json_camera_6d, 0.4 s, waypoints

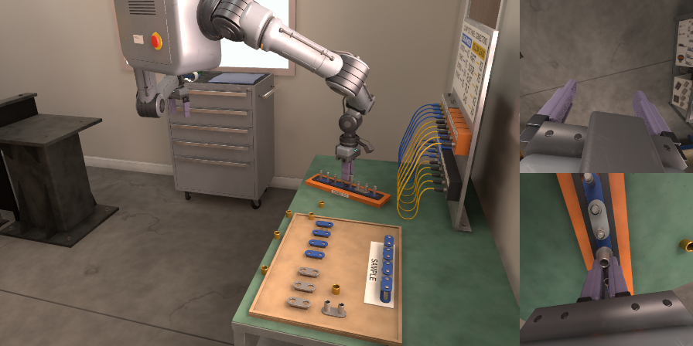R 320 10 1503, 3 91 41, -65 33 -69, 12. L -384 -290 1970, 3 91 41, 73 26 -63, 94. Base. Camera 1539, -2 -91 -41
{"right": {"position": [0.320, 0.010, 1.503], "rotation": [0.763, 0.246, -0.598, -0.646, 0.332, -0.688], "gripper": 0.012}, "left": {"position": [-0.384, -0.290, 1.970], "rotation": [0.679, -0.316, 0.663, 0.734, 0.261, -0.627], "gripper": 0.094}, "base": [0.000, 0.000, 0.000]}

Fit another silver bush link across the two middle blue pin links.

{"right": {"position": [0.321, 0.030, 1.512], "rotation": [0.763, 0.246, -0.598, -0.646, 0.331, -0.688], "gripper": 0.000}, "left": {"position": [-0.384, -0.291, 1.970], "rotation": [0.679, -0.315, 0.663, 0.734, 0.261, -0.627], "gripper": 0.094}, "base": [0.000, 0.000, 0.000]}
